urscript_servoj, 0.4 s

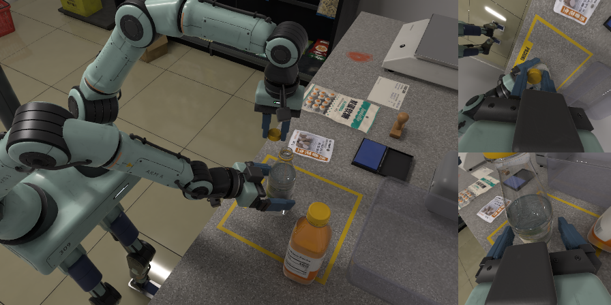R joints -41 49 -9 96 -20 -18 2, 504 231 82, 60 66 -45, 74 -68 0, 94. L joints -20 25 -30 66 -7 85 100, 456 279 203, 0 0 -100, 95 31 0, 30. Torso joints 340. Camera 668 -279 793, -34 57 -75, 86 51 0
servoj([-0.7108, 0.8512, -0.1604, 1.6727, -0.3455, -0.3114, 0.0391]) # right
rq_move(1) # right
servoj([-0.3428, 0.4406, -0.5304, 1.1444, -0.1166, 1.4918, 1.7405]) # left
rq_move(173) # left
set_torso([0.340])

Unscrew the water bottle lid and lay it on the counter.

servoj([-0.7769, 0.7058, -0.2693, 1.9685, -0.2388, -0.4805, -0.0278]) # right
rq_move(0) # right
servoj([-0.1817, 0.3905, -0.4070, 1.5198, -0.1943, 1.1330, 0.9519]) # left
rq_move(255) # left
